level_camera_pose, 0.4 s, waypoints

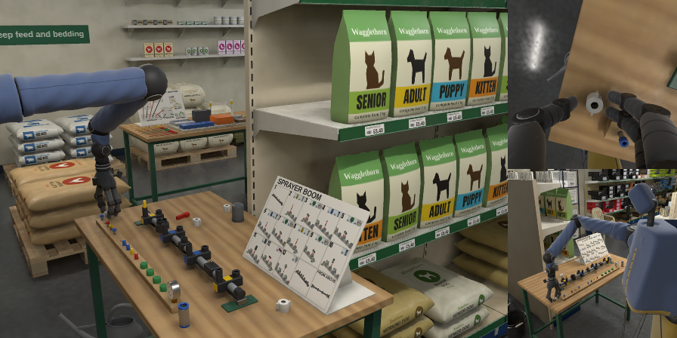R -622 704 1837, 0 100 0, 73 0 -68, 48, tips 0 -36 177, 15 34 179, -15 34 178. Base. Camera 1584, 0 28 96, 100 1 0
R345676709500600500573500432048t500500500i500500500m500500500 B500500500

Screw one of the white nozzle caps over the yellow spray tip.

R345677709500600500573500432046t500503500i500497500m500498500
